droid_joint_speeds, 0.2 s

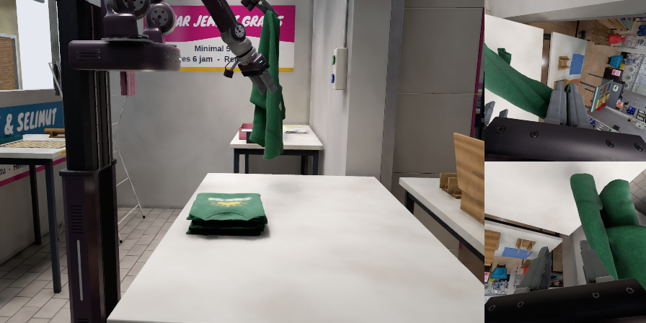R joints -35 -5 92 56 -8 -1 2, 449 83 362, 50 35 -79, -63 77 -6, 45. L joints 8 -7 5 132 0 1 -99, 463 247 622, 74 11 -66, 67 -5 74, 7. Torso joints 981. Base. Camera 472 -1478 400, -7 98 -18, 100 7 1

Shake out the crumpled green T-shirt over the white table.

[0.00, 0.00, 0.00, 0.00, 0.00, 0.00, 0.00, 0.52, 0.00, 0.00, 0.00, 0.00, 0.00, 0.00, 0.00, 0.96, 0.000, 0.000, 0.000, 0.00]
